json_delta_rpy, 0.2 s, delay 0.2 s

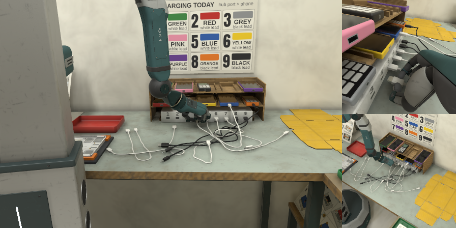R 271 -510 832, 53 -17 -83, -30 -95 0, 4, tips 17 34 107, 18 61 108, 6 46 62. Base. Camera -742 -263 1178, 95 -14 -29, -15 -99 -3

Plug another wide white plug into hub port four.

{"arm": {"position": {"x": 4.1, "y": -0.2, "z": 0.2}, "rotation": {"roll": -0.2, "pitch": 0.3, "yaw": 0.7}, "grip": 0.00}}
